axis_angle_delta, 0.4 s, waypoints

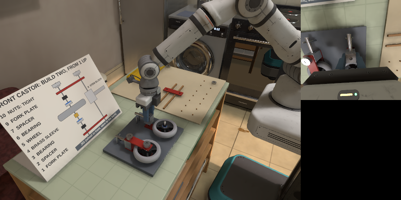R 501 431 872, 1 0 -100, 10 -100 0, 29. Camera 87 975 1453, 48 -65 -59, -81 -59 -1

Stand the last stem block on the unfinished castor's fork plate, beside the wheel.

position: -0.1 0.0 -1.7; rotation: -0.79 0.62 -0.05 0.2; gripper: 1.8
